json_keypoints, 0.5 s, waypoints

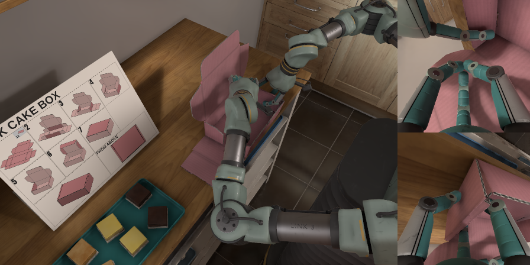R 521 -128 895, 25 14 -96, 8 98 16, 43, tips 0 -13 148, 4 8 146, -58 33 153. L 582 -67 986, 40 -82 -41, -25 34 -91, 5, tips 0 8 147, 4 -5 148, -15 -9 147. Base. Camera 246 633 1686, 37 -50 -78, -80 -61 1
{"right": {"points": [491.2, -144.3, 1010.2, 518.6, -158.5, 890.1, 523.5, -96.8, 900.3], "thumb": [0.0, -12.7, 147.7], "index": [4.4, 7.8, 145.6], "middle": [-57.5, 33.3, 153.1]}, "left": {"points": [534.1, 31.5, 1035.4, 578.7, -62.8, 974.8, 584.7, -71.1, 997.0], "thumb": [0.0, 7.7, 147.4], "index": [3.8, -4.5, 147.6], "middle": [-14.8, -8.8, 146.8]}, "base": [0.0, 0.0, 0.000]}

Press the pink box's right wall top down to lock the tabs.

{"right": {"points": [491.3, -144.6, 1008.2, 519.4, -148.1, 889.8, 522.5, -107.7, 896.4], "thumb": [0.0, -7.7, 146.1], "index": [3.2, -1.6, 143.1], "middle": [-47.4, 27.1, 153.9]}, "left": {"points": [534.2, 31.4, 1035.3, 579.4, -63.6, 976.8, 584.3, -70.4, 994.9], "thumb": [0.0, 4.4, 146.1], "index": [3.4, -1.9, 146.9], "middle": [-6.0, -3.6, 146.8]}, "base": [0.2, 0.0, 0.000]}
